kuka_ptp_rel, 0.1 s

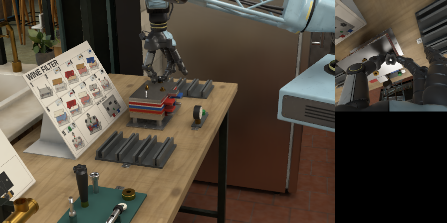R joints -33 73 -71 93 73 71 48, 780 -106 134, 1 0 -100, -22 -98 0, 28, tips 0 -28 175, 30 95 176, 0 24 177, -30 101 174. Torso joints 630. Camera -209 1205 684, 54 -74 -39, -81 -58 -2

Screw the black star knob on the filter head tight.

PTP_REL {A1 -0.21, A2 0.65, A3 -0.84, A4 -0.03, A5 0.67, A6 0.82, A7 8.48}
GRIP(13.6)
